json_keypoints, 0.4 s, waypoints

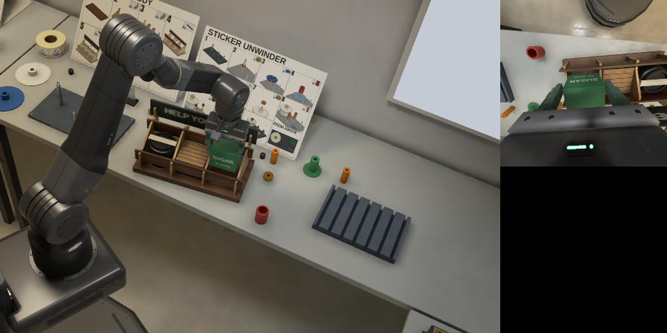R 569 19 179, -1 0 -100, -60 80 0, 80. Base. Camera -208 -877 1507, 46 46 -76, 79 -60 11
{"arm": {"points": [569.6, 19.6, 298.8, 598.6, -20.8, 178.6, 538.6, 59.5, 179.0]}, "base": [0.0, 0.0, 0.000]}

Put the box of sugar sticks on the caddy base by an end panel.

{"arm": {"points": [569.0, 19.4, 238.6, 595.5, -16.7, 118.5, 541.5, 55.6, 118.8]}, "base": [-0.1, 0.0, 0.000]}
